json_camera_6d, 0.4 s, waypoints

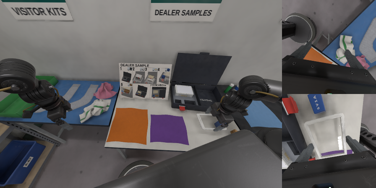R 442 166 596, -1 66 75, -3 75 -66, 107. L -381 128 507, 0 67 75, -45 -67 59, 110. Base. Head -17 48. Camera 666, 0 -67 -75
{"right": {"position": [0.442, 0.166, 0.596], "rotation": [1.000, 0.024, -0.014, -0.027, 0.750, -0.661], "gripper": 0.107}, "left": {"position": [-0.381, 0.128, 0.507], "rotation": [-0.892, 0.336, -0.302, -0.452, -0.667, 0.593], "gripper": 0.110}, "base": [0.000, 0.000, 0.000], "head": [-0.298, 0.841]}

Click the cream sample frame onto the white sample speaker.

{"right": {"position": [0.415, 0.054, 0.695], "rotation": [0.997, 0.056, -0.048, -0.074, 0.748, -0.660], "gripper": 0.098}, "left": {"position": [-0.381, 0.128, 0.507], "rotation": [-0.892, 0.336, -0.302, -0.452, -0.667, 0.593], "gripper": 0.110}, "base": [0.000, 0.000, 0.000], "head": [-0.296, 0.841]}
